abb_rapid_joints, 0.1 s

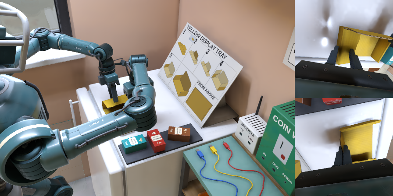R joints 99 15 -99 77 -80 85 -21, 514 -39 82, 1 1 -100, -99 15 0, 1. L joints 88 37 -89 98 -84 77 -130, 473 93 57, 0 -27 -96, -17 -95 26, 32. Torso joints 339. Base. Camera -17 -833 893, 46 63 -63, 81 -58 1
T_ROB_R: MoveAbsJ [99.2,15.3,-99.3,77.3,-79.8,84.8,-20.6], vmax, fine, tool0;
T_ROB_R: g_MoveTo 1.3;
T_ROB_L: MoveAbsJ [87.8,37.3,-88.5,98.0,-84.1,76.8,-129.7], vmax, fine, tool0;
T_ROB_L: g_MoveTo 32.0;
Set_torso [339.3];
Set_base [0.0,0.0,0.0];

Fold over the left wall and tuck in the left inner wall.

T_ROB_R: MoveAbsJ [98.9,14.8,-99.7,76.9,-79.9,84.8,-20.4], vmax, fine, tool0;
T_ROB_R: g_MoveTo 0.0;
T_ROB_L: MoveAbsJ [89.2,36.6,-90.8,101.6,-90.5,76.4,-124.3], vmax, fine, tool0;
